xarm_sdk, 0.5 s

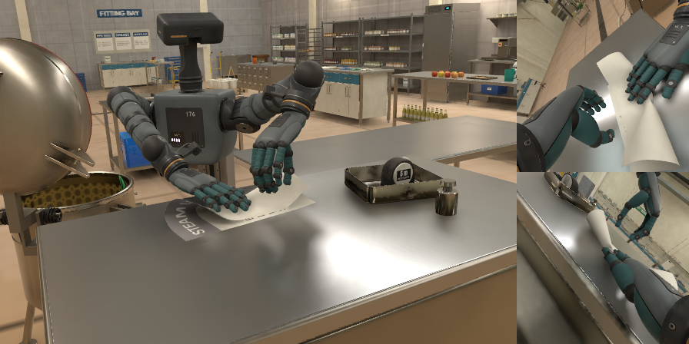R 499 263 1124, 11 32 -94, 31 89 33, 30, tips 56 104 75, 27 144 97, 4 154 101, -17 145 97, -40 123 86. L 541 416 1236, 5 8 -100, -88 48 -1, 45, tips 15 -17 124, 21 -77 125, 4 -77 125, -13 -77 122, -27 -79 109. Camera 1368 670 1509, -91 -32 -28, -32 95 -4
right.set_servo_cartesian([499.2, 263.2, 1124.4, 160.5, -0.1, 161.0])
right.set_gripper_position(268)
right.move_thumb(56.0, 103.7, 74.6)
right.move_index(26.7, 143.6, 96.6)
right.move_middle(4.3, 154.1, 101.1)
right.move_ring(-17.3, 145.2, 96.9)
right.move_little(-39.5, 122.6, 85.6)
left.set_servo_cartesian([540.8, 415.7, 1236.1, -179.7, 5.7, -118.8])
left.set_gripper_position(402)
left.move_thumb(14.7, -16.6, 124.2)
left.move_index(20.7, -77.3, 125.3)
left.move_middle(4.0, -76.7, 125.2)
left.move_ring(-12.8, -77.1, 122.0)
left.move_little(-27.5, -79.0, 109.0)

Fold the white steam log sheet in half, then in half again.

right.set_servo_cartesian([498.4, 262.8, 1121.6, 161.4, -0.2, 161.0])
right.set_gripper_position(235)
right.move_thumb(55.4, 103.9, 74.7)
right.move_index(27.2, 142.0, 98.3)
right.move_middle(3.2, 148.1, 107.1)
right.move_ring(-17.3, 145.1, 97.1)
right.move_little(-39.5, 122.5, 85.7)
left.set_servo_cartesian([482.8, 417.4, 1260.7, -178.6, 3.3, -137.7])
left.set_gripper_position(313)
left.move_thumb(15.3, -21.5, 124.2)
left.move_index(20.7, -73.2, 125.3)
left.move_middle(4.0, -74.6, 125.2)
left.move_ring(-12.8, -74.5, 122.0)
left.move_little(-27.4, -76.6, 109.0)
